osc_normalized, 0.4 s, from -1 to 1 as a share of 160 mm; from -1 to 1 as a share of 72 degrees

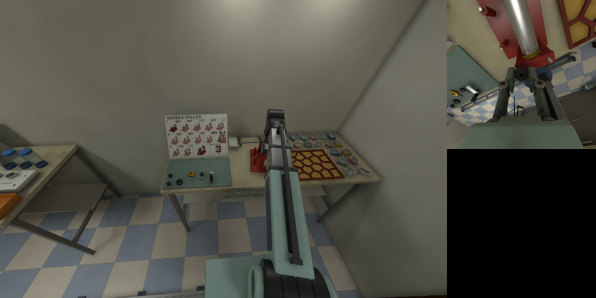R 639 -119 182, 0 0 -100, -49 -87 0, 25. Base. Camera 37 165 791, 72 -5 -69, -6 -100 0

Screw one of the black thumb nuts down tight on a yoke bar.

[0.000, 0.007, -0.013, 0.000, 0.000, 0.000, 0.68, 0.000, 0.000, 0.000]
